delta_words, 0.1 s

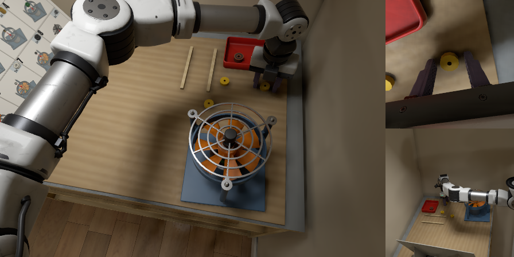R 175 580 420, 0 100 0, 94 0 -33, 44. Base. Camera 605, -6 90 44, 100 6 0

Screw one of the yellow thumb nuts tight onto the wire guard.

R right 0 close 40 B500500500
